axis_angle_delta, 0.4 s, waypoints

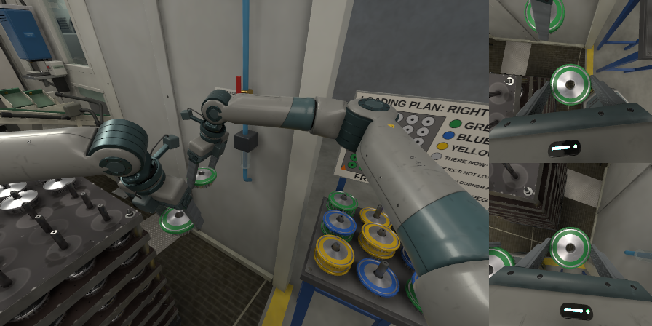R 708 -35 168, 24 24 -94, 71 -71 0, 97. L 537 34 170, 28 -19 -94, -57 -82 0, 97. Base. Camera 146 -25 560, 82 -23 -53, -27 -96 0

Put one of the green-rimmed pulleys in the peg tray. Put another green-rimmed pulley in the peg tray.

right position: -0.1 0.1 0.2; rotation: 0.20 -0.98 -0.06 0.2; gripper: 8.7
left position: -0.1 0.2 0.1; rotation: -0.21 -0.98 -0.04 0.2; gripper: 8.7
base: 2.6 9.7 13.8
